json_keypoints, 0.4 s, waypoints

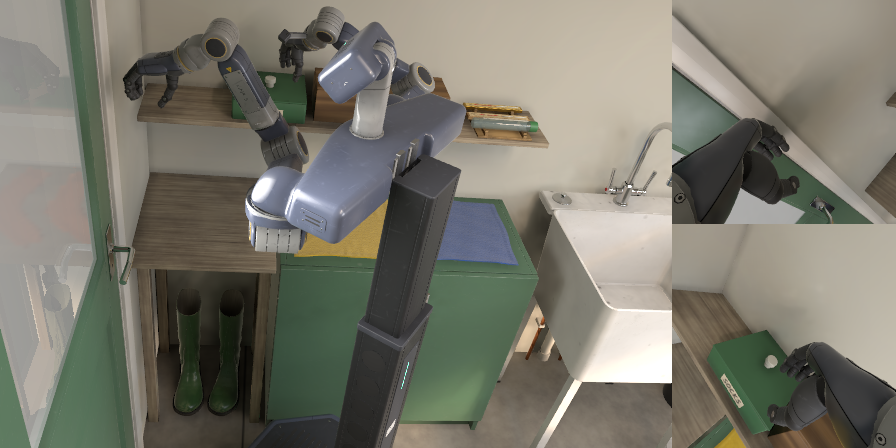R 470 -368 1318, 16 -9 -98, 87 -46 18, 50, tips 14 15 124, 21 80 126, 4 80 125, -13 80 122, -27 82 110. L 513 106 1391, 25 9 -96, -91 -32 -26, 38, tips 15 -20 124, 21 -73 125, 4 -73 125, -13 -74 122, -28 -75 109. Base. Camera -478 1058 2098, 37 -71 -60, -84 -53 12
{"right": {"points": [451.1, -357.5, 1435.7, 439.2, -351.6, 1311.4, 500.3, -383.9, 1323.8], "thumb": [14.4, 14.5, 124.2], "index": [20.6, 79.6, 125.6], "middle": [3.8, 79.9, 125.0], "ring": [-12.8, 79.8, 121.7], "little": [-27.5, 81.9, 109.6]}, "left": {"points": [483.8, 95.4, 1506.7, 486.9, 97.1, 1383.3, 539.7, 115.6, 1398.6], "thumb": [15.2, -20.0, 124.2], "index": [20.9, -73.0, 125.0], "middle": [3.9, -73.1, 125.1], "ring": [-12.5, -73.8, 121.6], "little": [-27.7, -75.3, 109.1]}, "base": [0.0, 0.0, 0.000]}

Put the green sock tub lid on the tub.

{"right": {"points": [450.3, -356.3, 1436.2, 438.4, -350.4, 1311.9, 499.3, -382.6, 1324.2], "thumb": [14.5, 14.6, 124.2], "index": [20.6, 79.5, 125.6], "middle": [3.8, 79.7, 125.0], "ring": [-12.8, 80.3, 121.9], "little": [-27.4, 81.9, 109.6]}, "left": {"points": [482.6, 95.4, 1507.1, 485.8, 97.0, 1383.7, 538.6, 115.5, 1399.0], "thumb": [15.3, -19.7, 123.7], "index": [20.7, -73.4, 125.2], "middle": [3.8, -73.7, 124.8], "little": [-27.9, -74.6, 109.3]}}
